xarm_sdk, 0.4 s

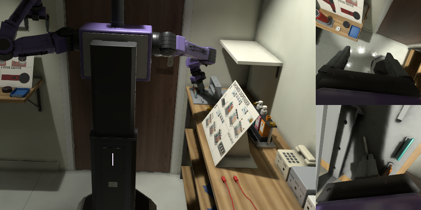R 502 -532 30, -9 -40 -91, -56 78 -28, 4. L 257 449 453, 41 14 -90, 19 -98 -7, 94. Base. Camera -1521 -147 828, 91 -4 -41, -2 -100 5
right.set_servo_cartesian([501.6, -531.8, 29.7, -162.9, -17.0, -149.4])
right.set_gripper_position(39)
left.set_servo_cartesian([257.3, 448.9, 452.8, -175.8, -25.5, 9.5])
left.set_gripper_position(850)
base.move(0.0, 0.0, 0.0)

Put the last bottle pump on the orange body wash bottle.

right.set_servo_cartesian([496.0, -541.2, 50.5, -162.8, -17.0, -149.4])
right.set_gripper_position(0)
left.set_servo_cartesian([257.3, 449.1, 452.8, -175.8, -25.5, 9.5])
base.move(0.0, 0.1, 0.0)
